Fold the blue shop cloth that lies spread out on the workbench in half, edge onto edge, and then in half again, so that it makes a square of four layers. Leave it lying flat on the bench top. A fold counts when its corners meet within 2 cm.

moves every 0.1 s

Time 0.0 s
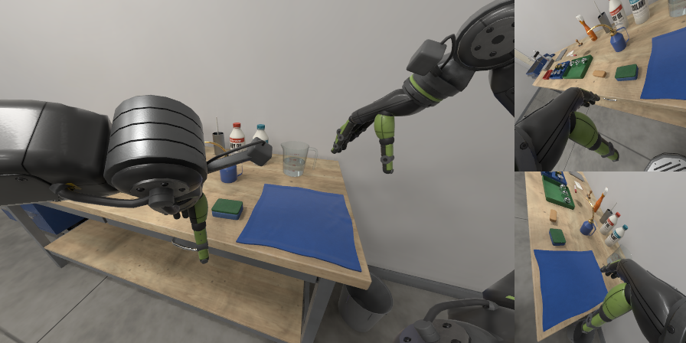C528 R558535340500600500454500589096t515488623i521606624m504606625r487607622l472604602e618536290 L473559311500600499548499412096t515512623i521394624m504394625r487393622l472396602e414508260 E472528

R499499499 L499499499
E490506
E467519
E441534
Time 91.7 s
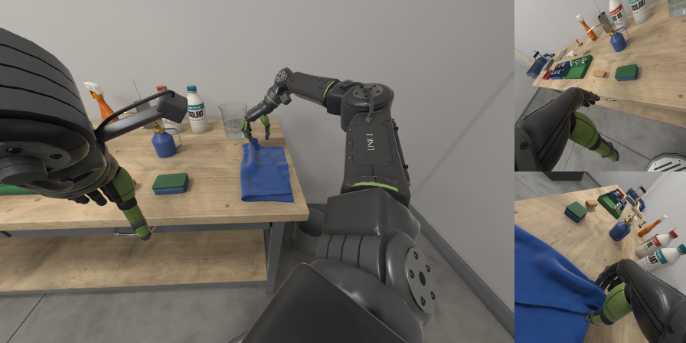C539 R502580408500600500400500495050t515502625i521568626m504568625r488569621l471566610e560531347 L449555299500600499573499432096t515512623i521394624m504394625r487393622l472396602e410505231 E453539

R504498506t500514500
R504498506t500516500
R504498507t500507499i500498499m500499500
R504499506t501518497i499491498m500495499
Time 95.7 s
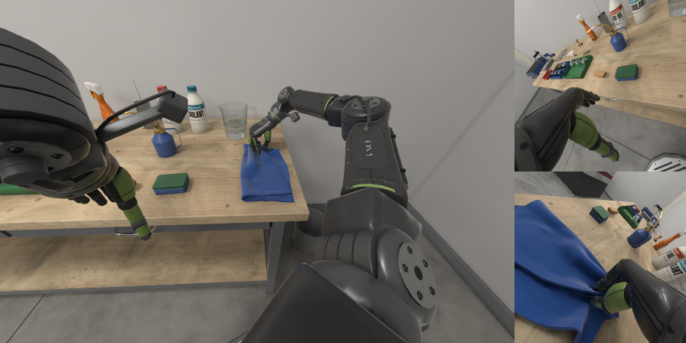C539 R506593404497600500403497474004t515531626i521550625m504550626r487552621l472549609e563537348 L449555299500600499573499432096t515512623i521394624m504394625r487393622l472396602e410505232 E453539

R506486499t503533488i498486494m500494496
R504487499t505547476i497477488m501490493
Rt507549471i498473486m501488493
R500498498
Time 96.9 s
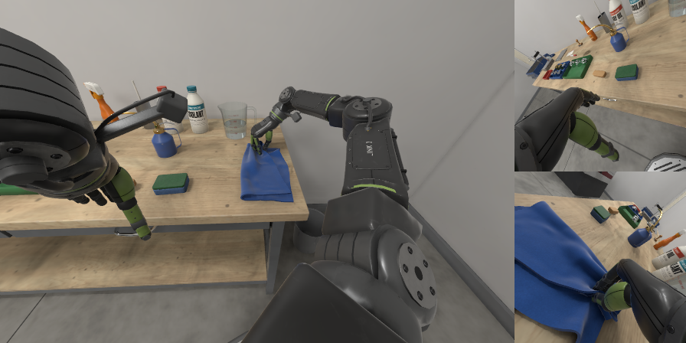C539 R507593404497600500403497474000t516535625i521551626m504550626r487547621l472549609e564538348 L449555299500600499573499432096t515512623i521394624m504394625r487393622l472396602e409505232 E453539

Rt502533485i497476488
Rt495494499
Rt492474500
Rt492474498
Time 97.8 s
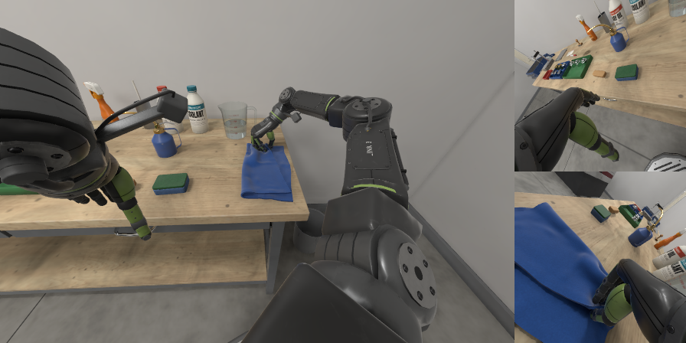C539 R508594404498600500403498474008t508509624i518528614m505537618r488547621l472549609e564538348 L449555299500600499573499432096t515512623i521394624m504394625r487393622l472396602e410505231 E453539

hold
Rt502522502i501508504m500501497
Rt503524501m500500497
Rt503526500i502508504m500499496
Rt504524497i503508503m500497495
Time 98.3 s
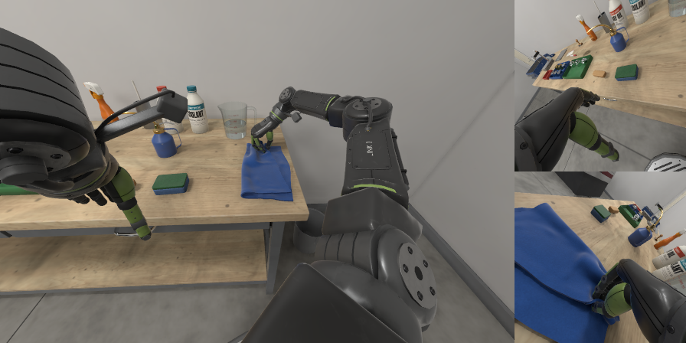C539 R508593404498600500403498474000t509522626i520536619m505539616r488547621l472549609e564538348 L449555299500600499573499432096t515512623i521394624m504394625r487393622l472396602e409505232 E453539

Ri502508503m500496494
Ri501508502m500495493
Ri500504500m500493492
Ri499501499m500492491
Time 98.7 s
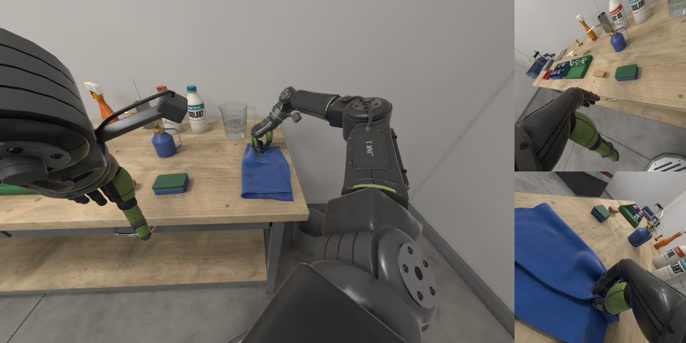C539 R508593404498600500403498474000t510527626i521544620m505542615r488547621l472549609e564538348 L449555299500600499573499432096t515512623i521394624m504394625r487393622l472396602e409505232 E453539

Ri499498497
Ri500496496m500491490
Ri500496496
Ri500495495m500492490
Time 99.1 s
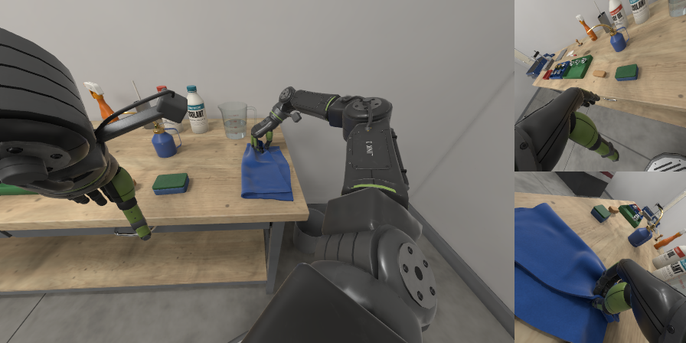C539 R508593404498600500403498474000t510528626i521542617m505541612r488547621l472549609e564538348 L449555299500600499573499432096t515512623i521394624m504394625r487393622l472396602e409505232 E453539

Ri499495495
Ri500495495m500492491
Ri500495494m500492490
Ri500495494
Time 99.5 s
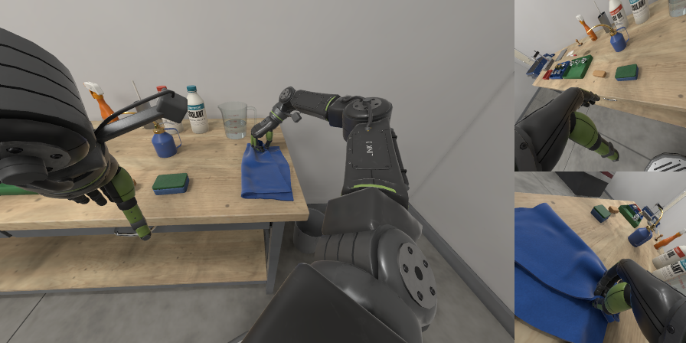C539 R508593404498600500403498474000t510528626i520540614m505540610r488547621l472549609e564538348 L449555299500600499573499432096t515512623i521394624m504394625r487393622l472396602e409505232 E453539

R500496498i500495494
R500489498i499495494m501492490
R500487498i499494493
R500490498i499494493m500492490
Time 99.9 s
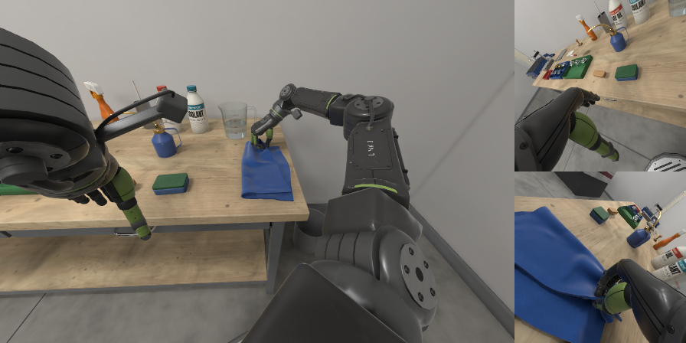C539 R508591404498600500403498474000t510529626i520538610m505540609r488547621l472549609e564537347 L449555299500600499573499432096t515512623i521394624m504394625r487393622l472396602e410505231 E453539

Ri499494493m500492490
Ri500494493m500492490
R499499499i500494493m500492490
Ri499494493m500493490
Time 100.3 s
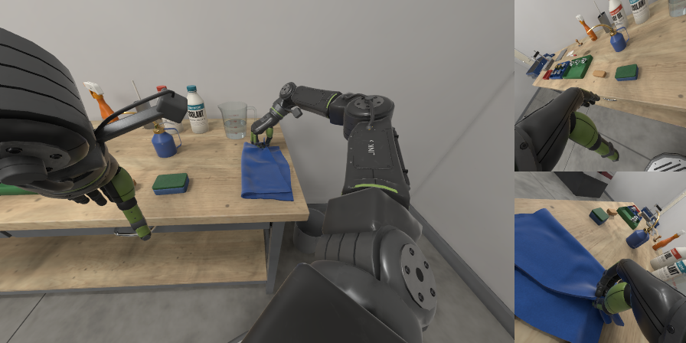C539 R508590404498600500403498474000t511529626i520538608m505539606r488547621l472549609e564537348 L449555299500600499573499432096t515512623i521394624m504394625r487393622l472396602e409505231 E453539

Ri499494492m500493490
Rm501493490
Ri499494492m501493490
Ri499494492m500493490
Rm500493489
R501501498502500501500i499494491
R502509496507500502500
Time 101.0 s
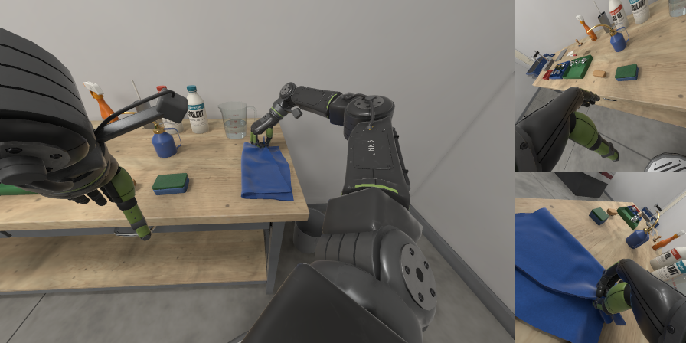C539 R508590404497600501403497474000t510529626i520537605m505539603r488547621l472549609e565537347 L449555299500600499573499432096t515512623i521394624m504394625r487393622l472396602e410505231 E453539

R503512495509500502500i500494491m500493489
R501506497506500502500i500493491
R502501499i499493491
R506500500i499493490m501493489
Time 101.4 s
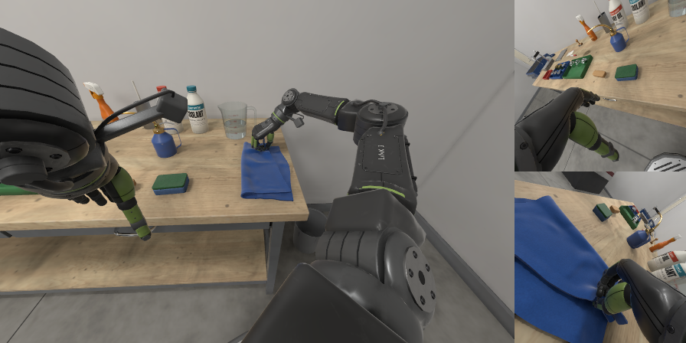C539 R508594404495599510404497474000t510530626i520537603m505539602r488547621l472549609e571539345 L449555299500600499573499432096t515512623i521394624m504394625r487393622l472396602e409505232 E453539

R510500501
R512500502
R511500501m500493489
R507499500
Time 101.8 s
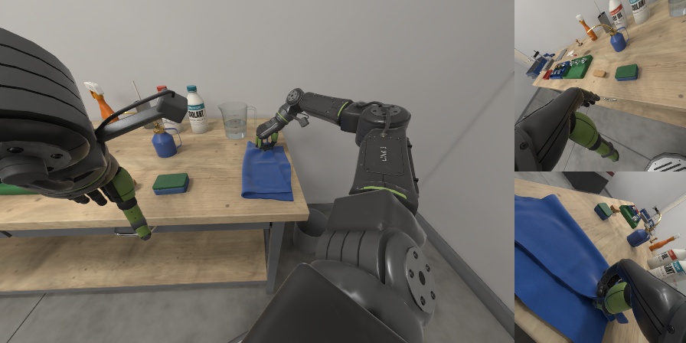C539 R512594405495599509404497474000t510530625i520538602m505540602r488547621l472549609e572540345 L449555299500600499573499432096t515512623i521394624m504394625r487393622l472396602e410505232 E453539

R504495499i499493490
R503486497
R505481495m501493489
R511483493i499493490
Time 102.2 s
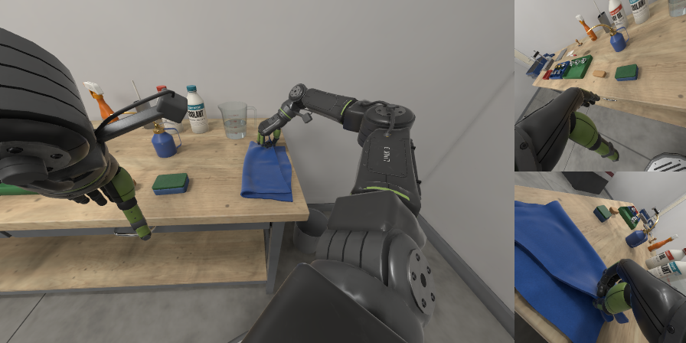C539 R514589404495599509403497474000t510530625i520537601m505539601r488547621l472549609e574540344 L449555299500600499573499432096t515512623i521394624m504394625r487393622l472396602e410505231 E453539

R513489493m500493489
R508494496m500493489
Ri499493490
Rm500494489
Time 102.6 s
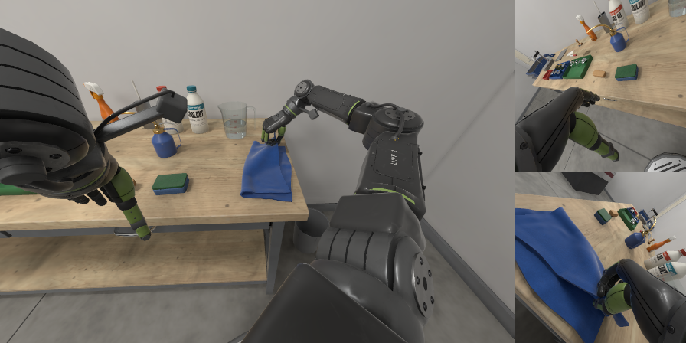C539 R518587403495599509403497474000t510530625i520537600m505539599r488547621l472549609e576541342 L449555299500600499573499432096t515512623i521394624m504394625r487393622l472396602e409505231 E453539

Ri500494490
Rm501494489
Ri499494490
Ri499494490
Rm500495492
hold
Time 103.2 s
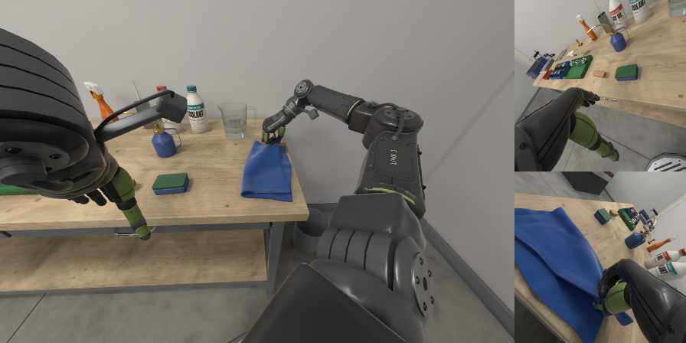C539 R518587403495599509403497474000t509530625i520536595m505538593r488547621l472549609e576541342 L449555299500600499573499432096t515512623i521394624m504394625r487393622l472396602e409505231 E453539

hold
Rr501509500
hold
Rr501509500
Rr501510500
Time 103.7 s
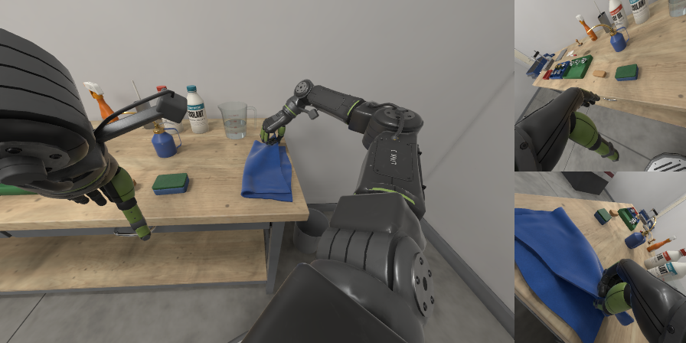C539 R518587403495599509403497474000t509530625i520536595m505538593r488556621l472549609e576541342 L449555299500600499573499432096t515512623i521394624m504394625r487393622l472396602e409505231 E453539

Rr500511500
Rr500512501
Rr499513501
Rr499514501
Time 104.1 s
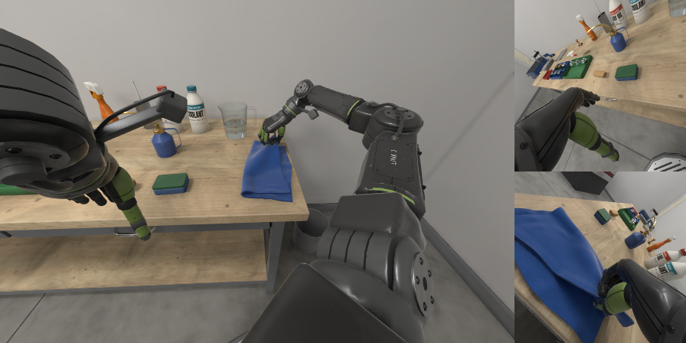C539 R518587403495599509403497474000t509530625i520536595m505538593r488570622l472549609e576541342 L449555299500600499573499432096t515512623i521394624m504394625r487393622l472396602e409505231 E453539

Rr499513500
Rr499510499
hold
hold
